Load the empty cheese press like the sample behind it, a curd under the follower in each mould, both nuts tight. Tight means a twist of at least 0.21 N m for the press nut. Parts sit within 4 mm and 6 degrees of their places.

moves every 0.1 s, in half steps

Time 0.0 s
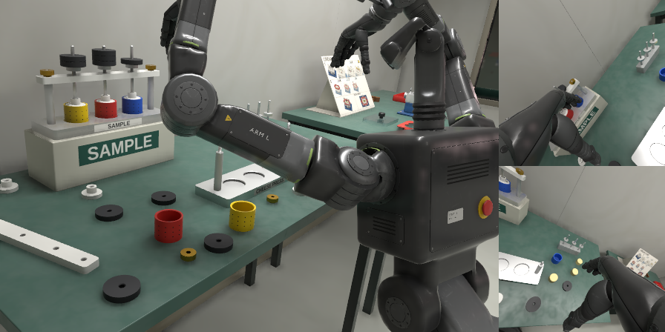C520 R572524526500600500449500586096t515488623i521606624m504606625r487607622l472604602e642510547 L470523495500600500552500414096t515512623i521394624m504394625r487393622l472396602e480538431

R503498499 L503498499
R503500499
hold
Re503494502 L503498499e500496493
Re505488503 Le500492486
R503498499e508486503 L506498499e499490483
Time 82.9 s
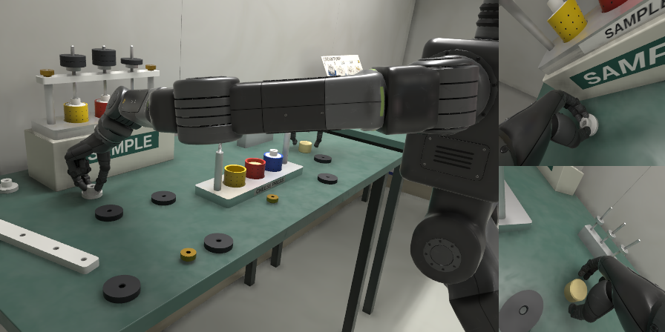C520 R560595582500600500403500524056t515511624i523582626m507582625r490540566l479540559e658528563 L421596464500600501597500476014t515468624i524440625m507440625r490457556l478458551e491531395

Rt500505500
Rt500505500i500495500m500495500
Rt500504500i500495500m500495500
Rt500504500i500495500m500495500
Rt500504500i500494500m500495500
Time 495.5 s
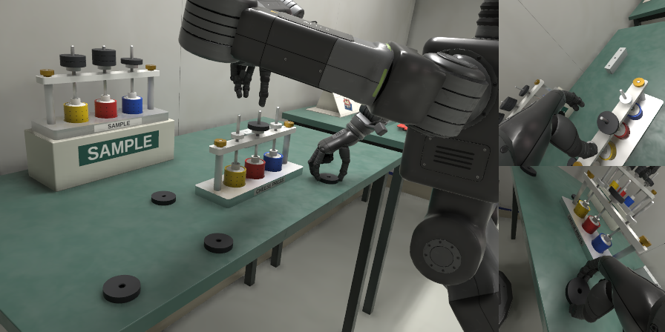C520 R567599518498600500400498496049t514511624i524575625m506575625r489543556l478542551e657532561 L508544498499600502551502414076t515499624i524408626m506408625r490460566l479461559e492501402

L424492444498506499500
L423498446
L420506446500504500500
L420508446500504500500
Rt502522497 L420510446500504500500e506514439
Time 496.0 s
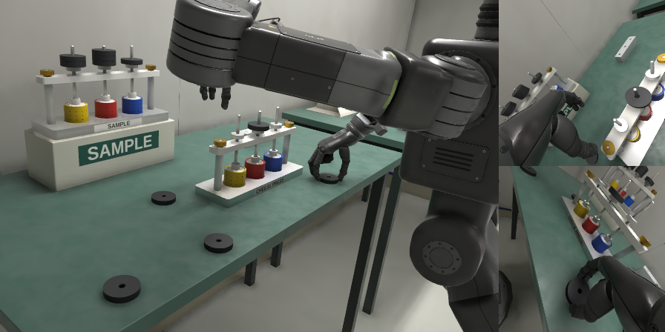C520 R567599518498600500400498496049t514511624i524575625m506575625r489543556l478542551e657532561 L488544484500600501547501412076t515499624i524408626m506408625r490460566l479461559e491506383

L423514446500504500500
L427524448499504502500
L433540449499504502500
L445558460500506500500
L459572471
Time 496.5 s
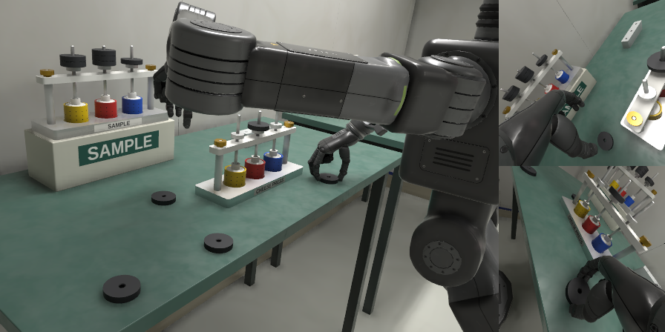C520 R567599518499600500400499496049t514511624i524575625m506575625r489543556l478542551e657532561 L469553471500600501543501410076t515499624i524408626m506408625r490460566l479461559e493513371

L471586482500504500500
L480592487500504500500e502528489
L483592489500504500500
L485590490
L487584494501502503500
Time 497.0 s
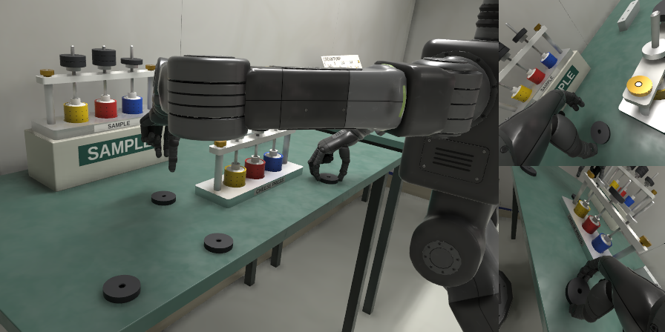C520 R567599518498600500400499496049t514511624i524575625m506575625r489543556l478542551e657532561 L463577467500600501540501409076t515499624i524408626m506408625r490460566l479461559e493521369

L491576496501502503500
L495564497500502500500
L499554497
L501544498
L503536499
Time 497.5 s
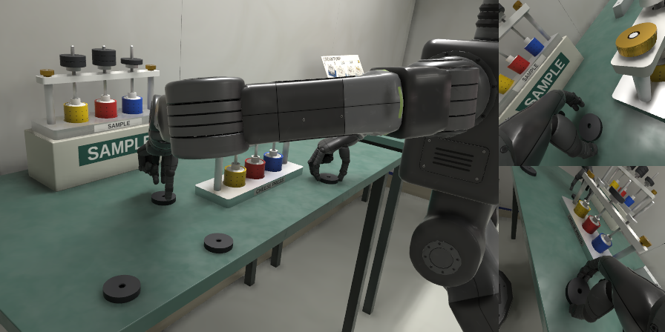C520 R567599518499600500400499496049t514511624i524575625m506575625r489543556l478542551e657532561 L462595466500600501539501408076t515499624i524408626m506408625r490460566l479461559e493528371

L503526499e500504504
L503516499
hold
hold
Rt503522496m500488496
hold
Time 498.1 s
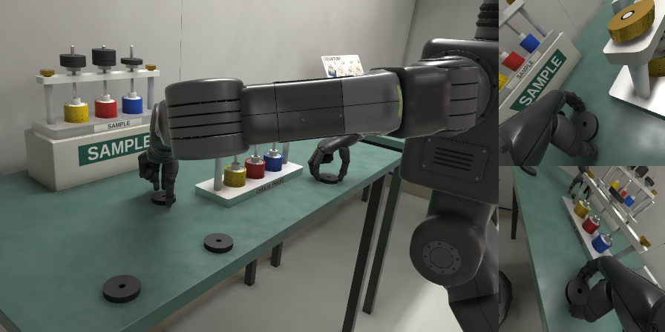C520 R567599518499600500400499496049t514511624i524575625m506575625r489543556l478542551e657532561 L462598466500600501539501408076t515499624i524408626m506408625r490460566l479461559e493528371

hold
hold
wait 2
L500500500
hold
hold
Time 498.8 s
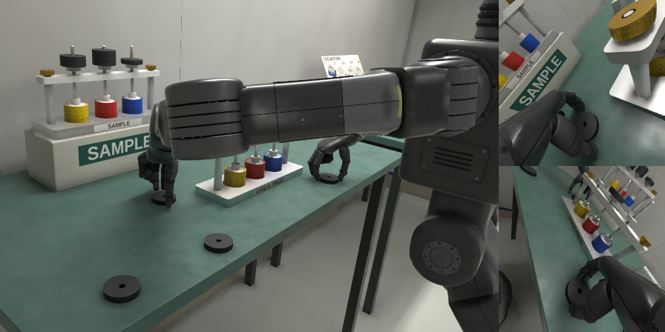C520 R567600518498600500400498496049t515511624i524575625m506575625r489543556l478542551e657532561 L462598466500600501539501408076t515499624i524408626m506408625r490460566l479461559e493529372

R501498498
R501494498 L503498499
R500484500
R497468501
R497450501
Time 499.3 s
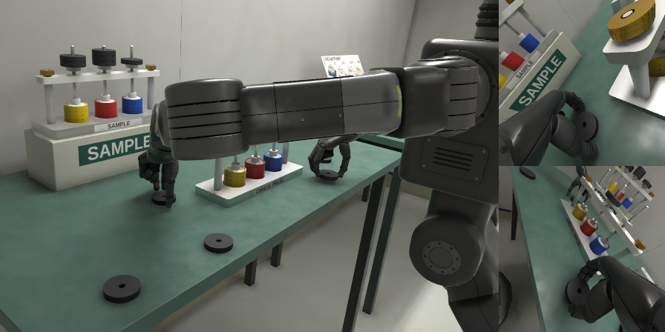C520 R567597518498600500400498496049t516511624i524575626m506575625r489543556l478542551e657531561 L462598466500600501539501408076t515499624i524408626m506408625r490460566l479461559e493529371

R496432500500502500500
R491416499500504500500
R486408500500504500500e490460505
R484404499500504500500e482456505
R481400500500506500500e475456505
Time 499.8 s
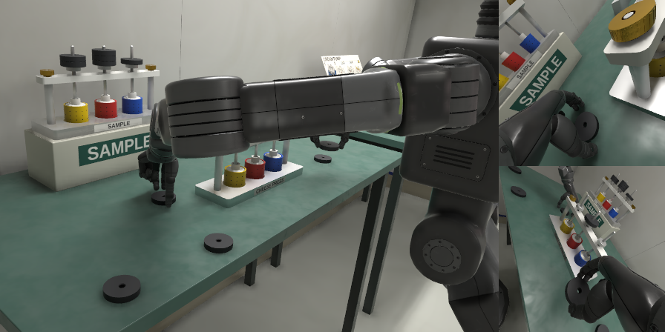C520 R564573518498600500400498499049t516511624i524575626m506575625r489543556l478542551e655522562 L462598466500600501539501408076t515499624i524408626m506408625r490460566l479461559e493528372

R479402499500506500500e471460505
R475400498500506500500e466458504
R470402495500508500500t500522497e457456503
R457412489500508500500e438456503
R440430483500508500500e417460499 Le499498502
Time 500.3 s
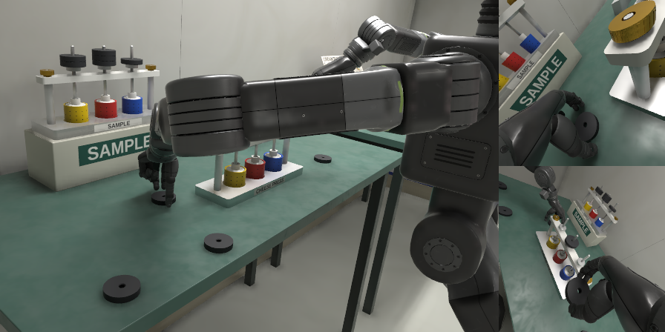C520 R556551517498600500400498505049t515511624i524575626m506575625r489543556l478542551e645511563 L462598466500600501539501408076t515499624i524408626m506408625r490460566l479461559e493528372

R424450474500508500500e402464494
R414468471500508500500 L500496500
R411482469502506501500
R409488467502506501500
R414494468502506501500
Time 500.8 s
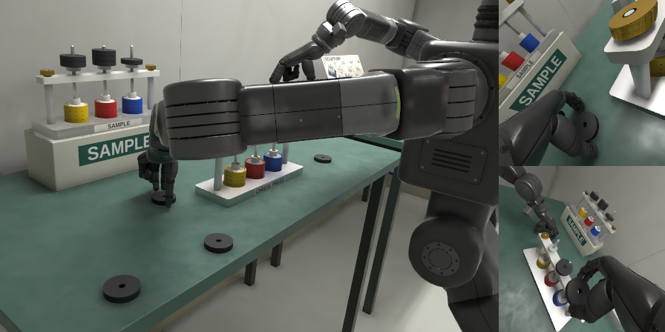C520 R534544510499600501401499512049t515511624i524575626m506575625r489543556l478542551e618504559 L462598466500600501539501408076t515499624i524408626m506408625r490460566l479461559e493528371

R420494469499506502500
R428498475
R440504478501504503500
R456512483502504501500
R473518490e471504486
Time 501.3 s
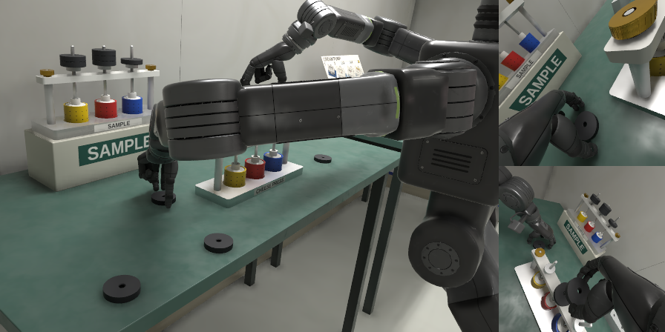C520 R514545503499600501401499516049t515511624i524575626m506575625r489543556l478542551e600504551 L462598466500600501539501408076t515499624i524408626m506408625r490460566l479461559e493528371

R489520495499502502500e487506494 Le502500501
R499518497
R504516500
R502498501
hold
hold
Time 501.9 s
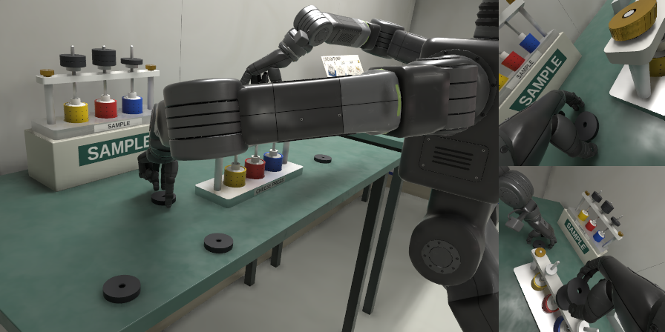C520 R513549503498600500401498517049t515511624i524575626m506575625r489543556l478542551e598505551 L462598466500600501539501408076t515499624i524408626m506408625r490460566l479461559e493528371

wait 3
R506496502
Rt499522497
hold
hold
R504498500
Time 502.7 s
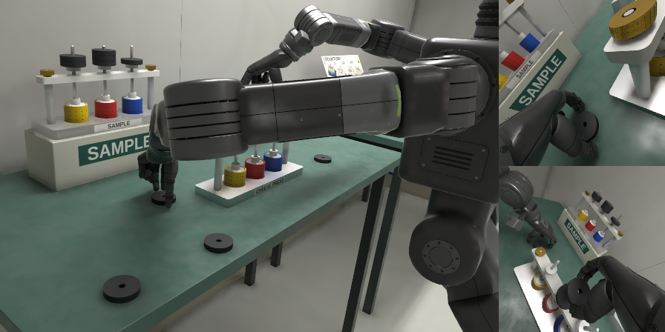C520 R514549503498600500401498517049t514511624i524575626m507575625r489543556l478542551e599505551 L462598466500600501539501408076t515499624i524408626m506408625r490460566l479461559e493528371

R506500502
R505504503
R503506502
R503508502t502522497
R503508499
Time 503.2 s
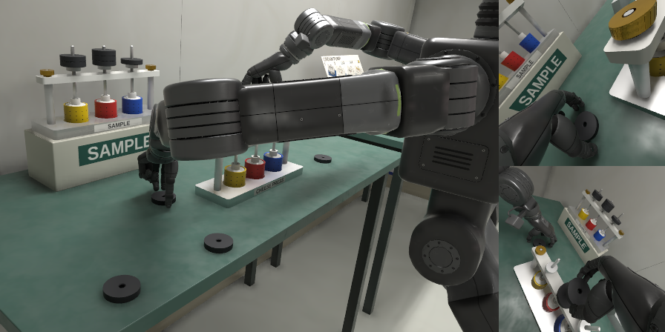C520 R514551503498600500401498517049t514511624i524575626m507575625r489543556l478542551e599506551 L462598466500600501539501408076t515499624i524408626m506408625r490460566l479461559e493528371

R503508499
R504508498
R503506499
R503506499
R504506500
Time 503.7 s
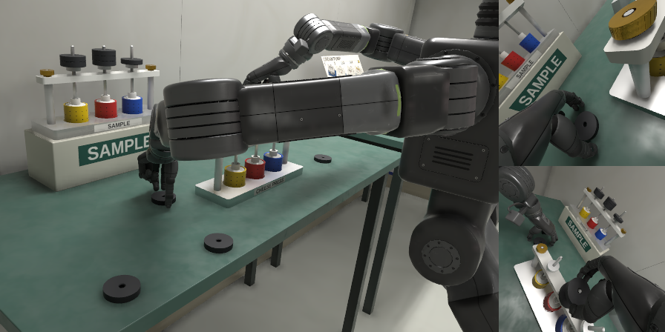C520 R514554503498600500401498517049t514511624i524575626m507575625r489543556l478542551e599508551 L462598466500600501539501408076t515499624i524408626m506408625r490460566l479461559e493528371

R504508500
R502508501
R502510501
R503508502
R504508500
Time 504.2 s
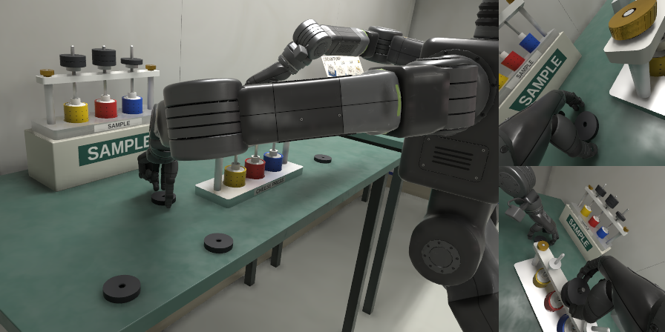C520 R514557503498600500401498517049t514511624i524575626m507575625r489543556l478542551e599510552 L462598466500600501539501408076t515499624i524408626m506408625r490460566l479461559e493528371

R504508500
R503508499t503522497
R503506499
hold
R503496499
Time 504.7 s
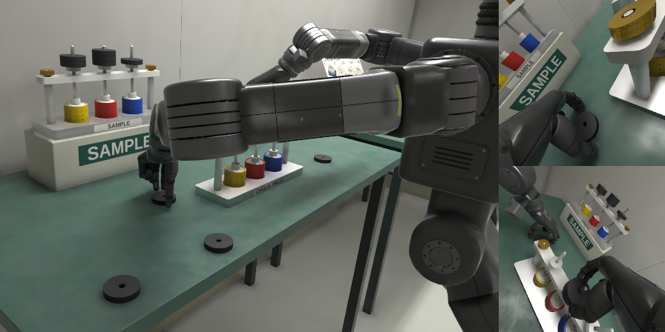C520 R514559503498600500401498517049t515511624i524575626m506575625r489543556l478542551e599511552 L462598466500600501539501408076t515499624i524408626m506408625r490460566l479461559e493528371

R503496502
R503498502
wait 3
Rt500518498i499493499m500491498
Rt500507500i499497500m500497500
Rt500499500i500501500m500501500
Rt500499500i500501500
R504500500t500499500i500502500m500502500
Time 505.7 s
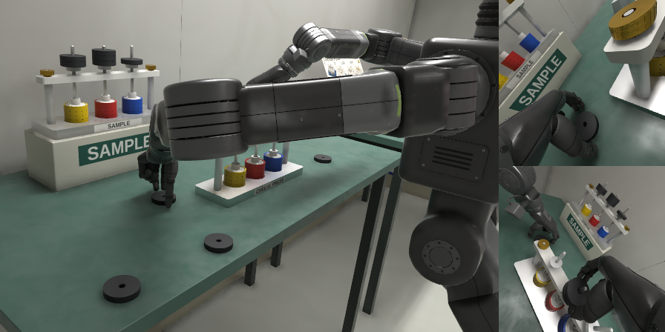C520 R514559503498600500401498517052t516509624i524576626m506576625r489543556l478542551e599511552 L462598466500600501539501408076t515499624i524408626m506408625r490460566l479461559e493528371

Rt500498500i500502500m500502500
Rt500496500i500506500m500506500r500499501l500500501
Rt500491500i500512500m500512500r500498503l500498504
Ri500513500m500513500r501497504l500499503
Rt499496500r500499506l501499504
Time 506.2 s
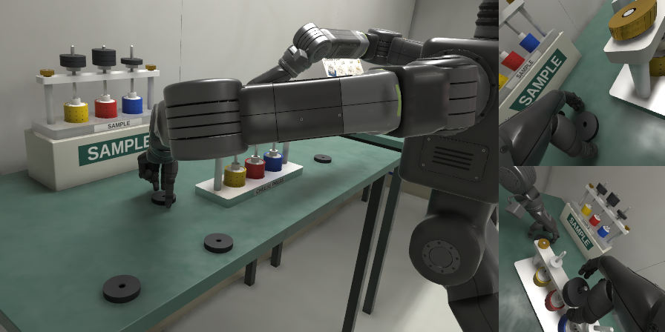C520 R514559503498600500401498517068t516503624i524586626m506586625r490541558l478541553e599511552 L462598466500600501539501408076t515499624i524408626m506408625r490460566l479461559e493528371

Rt499500500
Rr500500503l501498504
Rt500501500r500500502
Rr500500502l500499503
Rr500500502
Rr500500502
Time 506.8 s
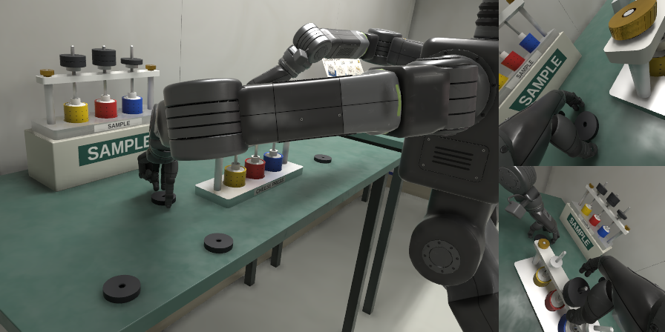C520 R514559503498600500401498517075t515501624i524592626m506592625r490540565l478539559e599511552 L462598466500600501539501408076t515499624i524408626m506408625r490460566l479461559e493528371

hold
R503496499
R503490499
R503480499
R504464500
R507448504
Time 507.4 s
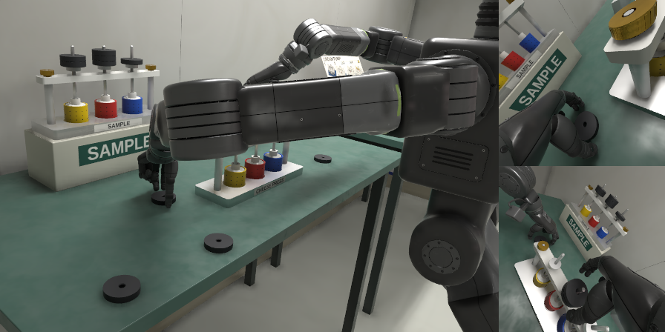C520 R514555503498600500401498517075t515501624i524592626m506592625r490540566l478539559e599509552 L462598466500600501539501408076t515499624i524408626m506408625r490460566l479461559e493528371

R520438517502502501500
R536436533
R551452550500504500500
R563476565500506500500e575494532
R569492571500508500500e585498531
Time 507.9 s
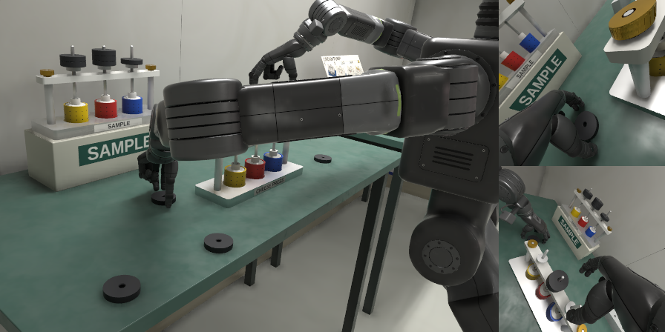C520 R524543513498600501402498520075t515501624i524592626m506592625r490540566l478539559e611504557 L462598466500600501539501408076t515499624i524408626m506408625r490460566l479461559e493528371

R569496571500508500500
R568502568498506499500
R568502568500506500500
R568506568501508498500
R569504566501508498500
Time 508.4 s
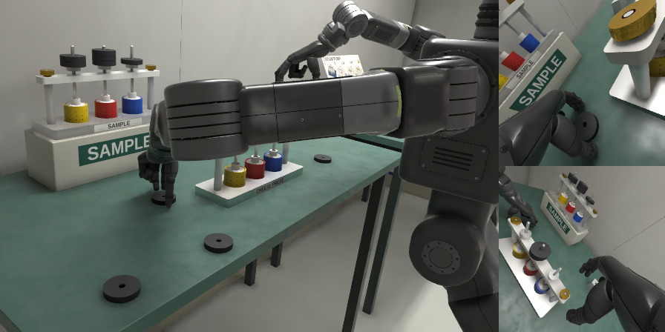C520 R540543529497600501403497525075t515501624i524592626m506592625r490540566l478539559e635508562 L462598466500600501539501408076t515499624i524408626m506408625r490460566l479461559e493529371

R568510568498506499500e592514502
R565518566500506500500
R560534562500508500500
R557552559500508500500
R552564548500508500500
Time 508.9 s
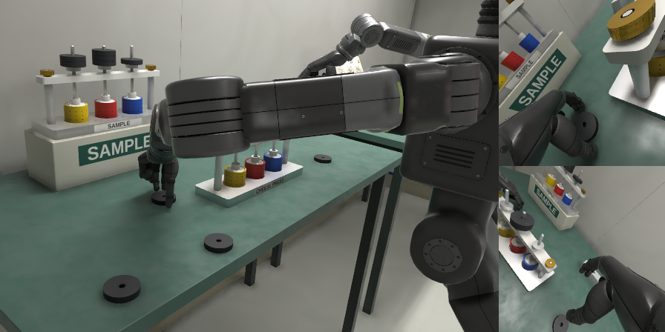C520 R558551548498600501405498532075t515501624i524592626m506592625r490540566l478539559e657514561 L462598466500600501539501408076t515499624i524408626m506408625r490460566l479461559e493528372

R546576539500508500500
R538582534500508500500
R533582531500506500500
R531584530500506500500
R529584528501506498500
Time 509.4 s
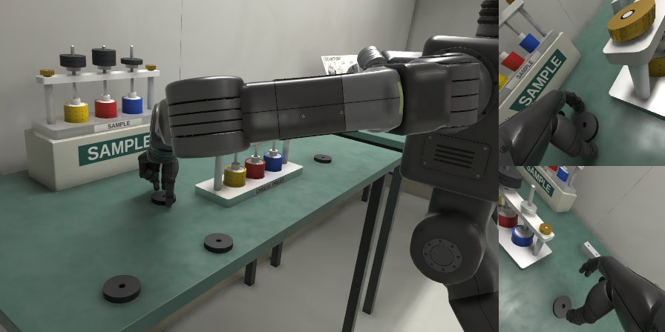C520 R567570557498600501407498538075t515501624i524592626m506592625r490540566l478539559e669520558 L462598466500600501539501408076t515499624i524408626m506408625r490460566l479461559e493528372

R524580522500506500500
R519576515
R513566509502502501500
R508556505
R502548501
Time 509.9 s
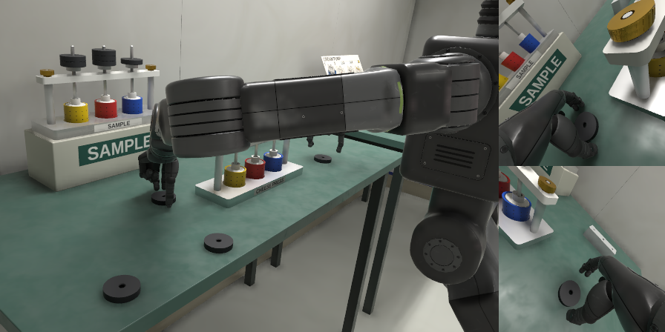C520 R572592562498600501409498541075t515501624i524592626m506592625r490540566l478539559e671524557 L462598467500600501539501408076t515499624i524408626m506408625r490460566l479461559e493528372

R498538499
R500528500e490502505
R501516498
R501506498
hold
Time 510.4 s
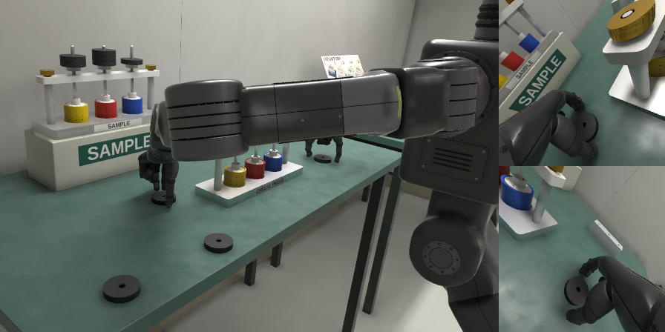C520 R572599562498600501409498541075t515501624i524592626m506592625r490540566l478539559e670525558 L462598467500600501539501408076t515499624i524408626m506408625r490460566l479461559e493529371

hold
hold
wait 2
R498496499
hold
R498498499
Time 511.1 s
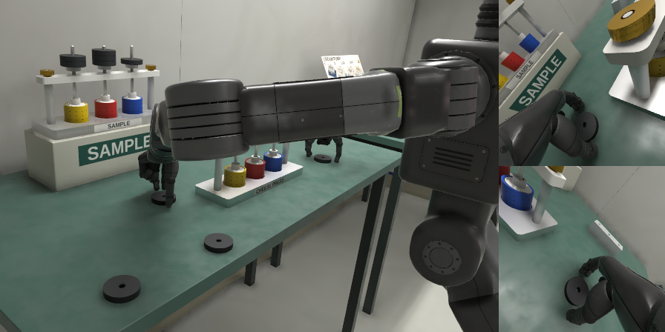C520 R572599562498600501409498541075t515501624i524592626m506592625r490540566l478539559e669526558 L462598467500600501539501408076t515499624i524408626m506408625r490460566l479461559e493529371

hold
hold
R500498496498502499500t500503500i500499500m500498500 L500500496t500498500i500501500m500502500
R502500494t500506500i500497500m500495500 L502502494t500495500i500504500m500505500
R500498496501500498500
Rt500505500i500496500m500495500 Lt500495500i500504500m500505500
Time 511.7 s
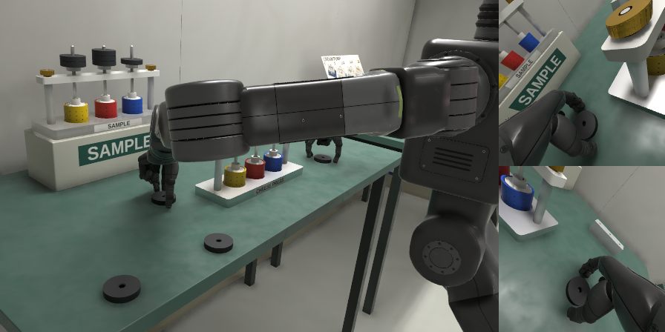C520 R572599561499600501409499542068t515506624i524589626m506588625r490540566l478539559e669526558 L462599466500600501539501408068t515495624i524411626m506412625r490460566l479461559e493529371

Rt500505500i500497500m500495500 Lt500496500i500504500m500505500
Rt500505500i500496500m500495500 Lt500496500i500504500m500505500
Rt500505500i500496500m500495500 Lt500496500i500504500m500505500
Rt500504500i500496500m500495500 Lt500496500i500505500m500505500
Rt500504500i500496500m500495500 Lt500496500m501505500
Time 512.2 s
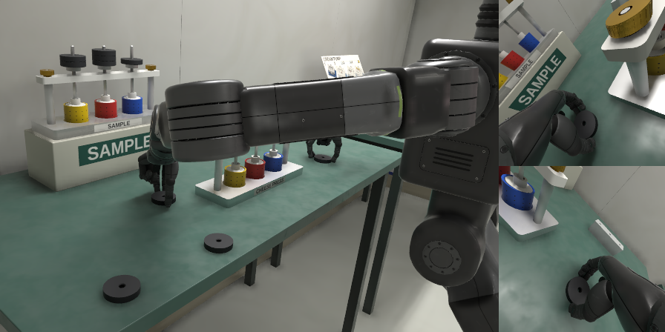C520 R571599561499600501409499542055t515512624i524583626m506580625r490540566l478539559e669526558 L462599466500600501539501408056t515489624i524418626m506419626r490460566l479461559e493529371

Rt500499500i500495500m500495500 Lt500496500i500505500m501500500
Rm500500499 Lt500496500i500505500
Ri500495500 Lt500501500i500505500
Ri500495500m500501500 Lt500496500i499502500m500503500
Ri500494499 Lt500488499i499505499m499507499r500500498l500499498
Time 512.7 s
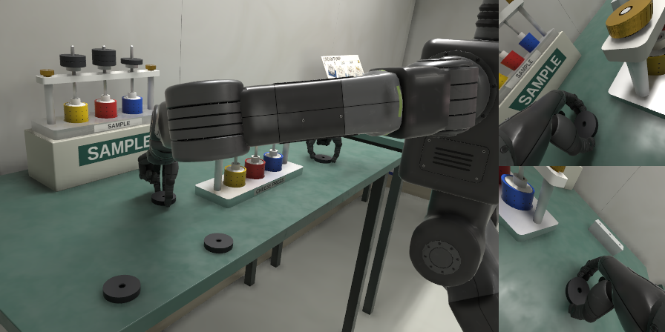C520 R571599561499600501409499542053t515511624i524577626m506580625r490540566l478539559e669526558 L462599466500600501539501408052t515488625i524422626m507420626r490460566l479461559e493529371

Rt500506500i500497499m500498500 Lt501480497i499508499m499510498r500500497l501500497
Rt501514499i499495499m500494499r500500497l501501498 Lt501479496i499509498m500510497l501499497
Rt501522497i499492499m500491498 Lt501478496i499511498m500511497r500500497l501499497
Rt501521497i499490499r500500497l501501497 Lr500500497
Rt501522497i499488498m500490498r500500497 Lr500500497l500500498
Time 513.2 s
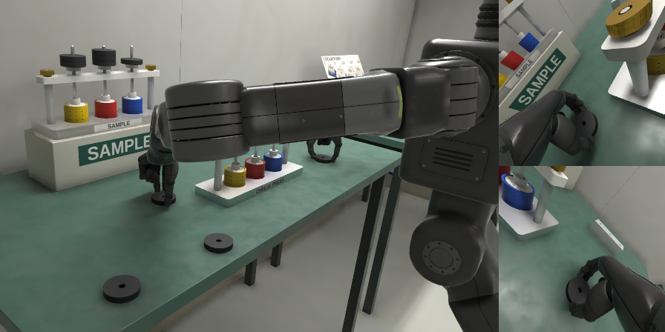C520 R571599561499600501409499542049t515513624i524576625m506578625r490540564l479540557e669526558 L462599466500600501539501408049t515486624i524423625m506422625r490460562l479460555e493529371

Rl500500498 Lr500500497l500500498
Rr500500497l500500498
Rl500500498 Lr500499497l500499498
Rr500501497l500501498 L501490498
L501478498
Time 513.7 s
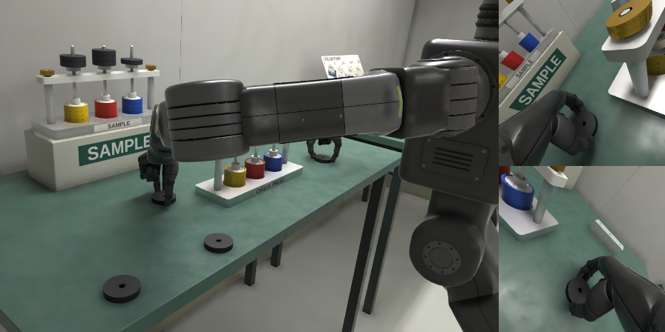C520 R571599561499600501409499542049t515513624i524576625m507578625r490541559l479541553e669526558 L462598466500600501539501408049t515486624i524423625m506422625r491459558l479459552e493529371

Rt502521496r500501497l500501498 L501458498r499499499l500499499
L503442499
L503422502
Rr500501499l500501499 L506408506500498500500r500499499e500464496
L507402507500496500500e499460497
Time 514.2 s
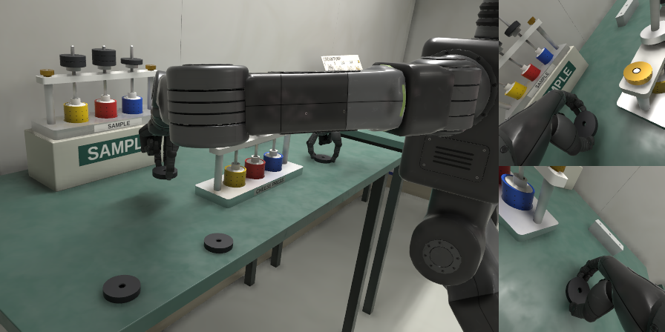C520 R571599561499600501409499542049t515513624i524576625m507578625r490542556l478542551e669525558 L463580467500600501540501408049t515486624i524423625m506422625r490458557l478458551e493523369

L511398509500496500500e499462502
L512402508500496500500e499468502
L512394510500496500500e498464506
L518404512500496500500e498466511
L526406519500496500500
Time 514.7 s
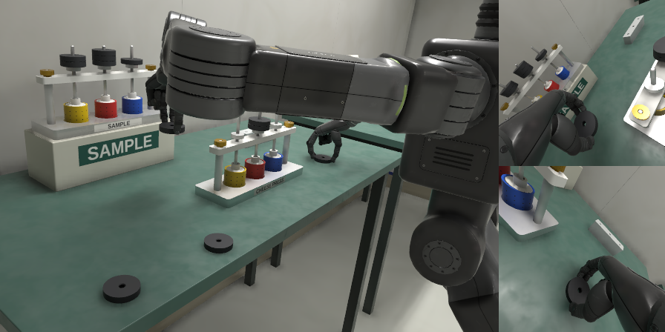C520 R571599561499600501409499542049t515513624i524576625m507578625r490542556l478542551e669526558 L466555470499600501544502410049t515486624i524423625m506422625r490458556l478458551e493514370

L543418530500496500500
L559436541500496500500
L573460549500496500500
L581478552500496500500e493476551
L584490554500496500500e495476556
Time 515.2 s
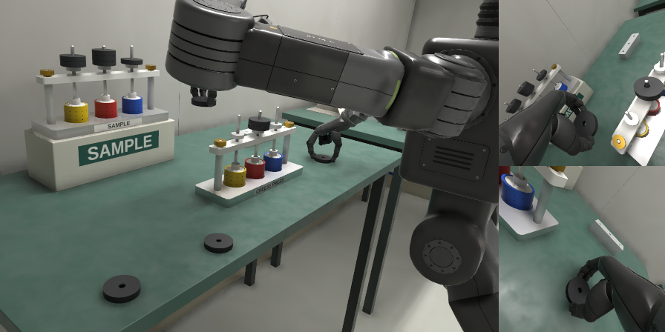C520 R571599561499600501409499542049t515513624i524576625m507578625r490542556l478542551e669525558 L483543482499600501547501412049t515486624i524423625m506422625r490458556l478458551e491507380

L582492553500496500500e497476560
R501498498 L582492553501496498500
L580490554500496500500
L574492551
L569498547500498500500
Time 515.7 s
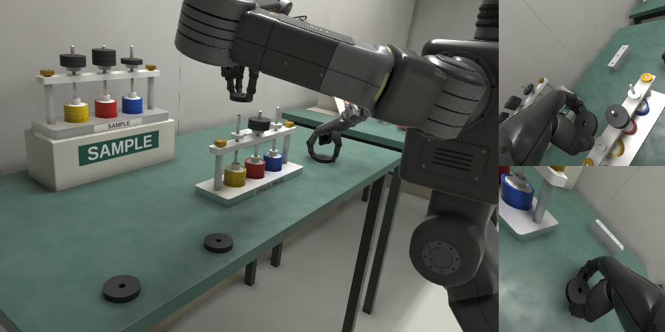C520 R571599561499600501409499542049t515513624i524576625m507578625r490542556l478542551e669526558 L502542495499600501550501413049t515486624i524423625m506422625r490458556l478458551e491502397

L560504539501496498500
L550510533e510490551
L535518523
L523524512
L511522502
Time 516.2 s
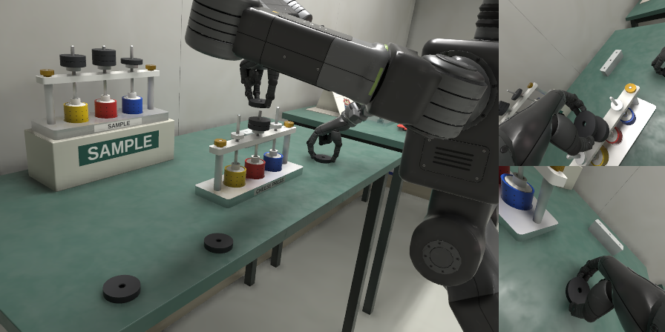C520 R572599562499600501409499542049t515513624i524576625m507578625r490542556l478542551e669526558 L514546503500600501551501414049t515486624i524423625m506422625r490458556l478458551e493501409

L504514498
hold
L502500497
hold
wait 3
L500496496500498500500
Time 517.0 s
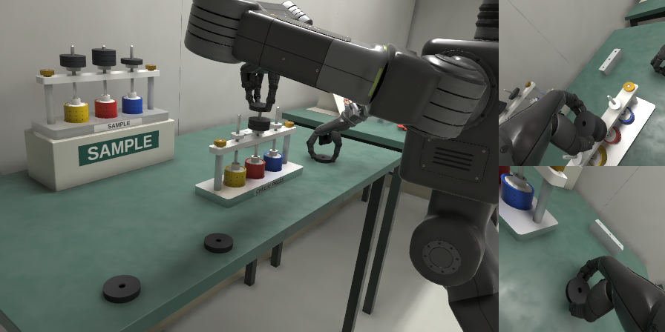C520 R572599562499600501409499542049t515513624i524576625m507578625r490542556l478542551e669526558 L514549503500600501551501414049t515486624i524423625m506422625r490458556l478458551e493502410

L499496494
hold
hold
hold
hold
L501498498
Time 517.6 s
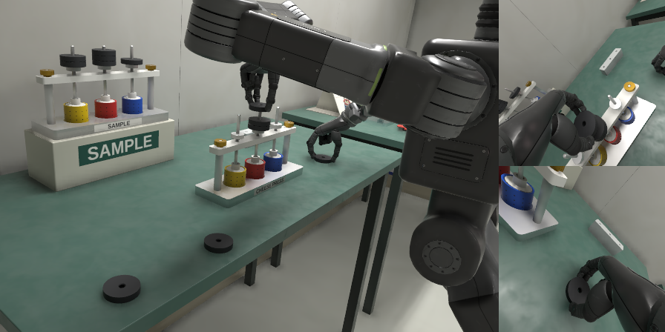C520 R572599562499600501409499542049t515513624i524576625m507578625r490542556l478542551e669526558 L514549503500600501552501414049t515486624i524423625m506422625r490458556l478458551e493502409

L503500499
L504504498
L502506497
L502508497
L501510498
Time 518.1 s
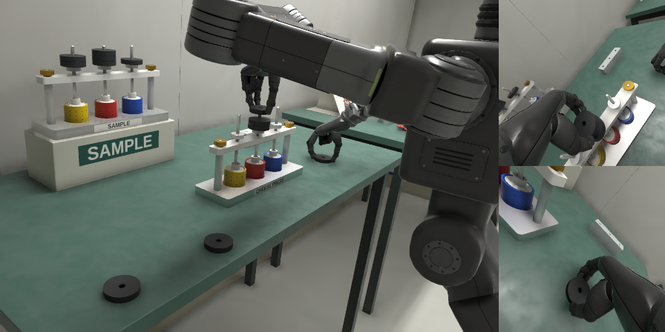C520 R572599562499600501409499542049t515513624i524576625m507578625r490542556l478542551e669526558 L515551503500600501552501414049t515486624i524423625m506422625r490458556l478458551e493503410

L501510498
L499510497
L500508496
L500508496
L501508498
